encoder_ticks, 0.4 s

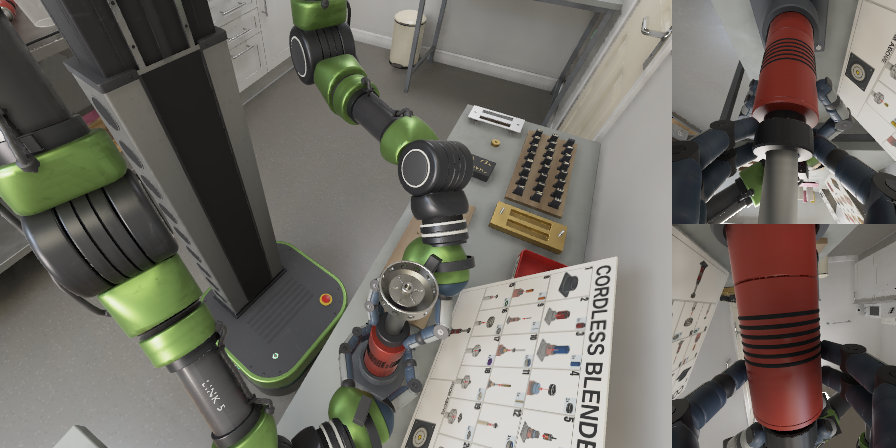R joints 13 16 36 -87 76 -42, 477 -81 898, -24 96 -13, -97 -24 0, 53, tips 0 -35 145, 12 35 147, -12 35 146. L joints -23 -3 97 21 -44 -154, 476 -72 956, -5 -64 -77, 100 -7 0, 41, tips 0 29 145, 12 -29 146, -12 -28 146. Torso joints 772. Base. Camera 521 -265 1434, -38 47 -79, 78 63 0
2201,2236,2461,1059,2918,1569,53,0,-35,145,12,35,147,-12,35,146,1781,2017,3157,2283,1545,302,41,0,29,145,12,-29,146,-12,-28,146,772,0,0,2048

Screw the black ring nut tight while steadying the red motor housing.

2194,2291,2374,1036,2952,1534,38,0,-19,141,12,21,144,-12,21,143,1811,2049,3122,2411,1494,134,26,0,14,140,12,-16,143,-12,-16,143,772,0,0,2048
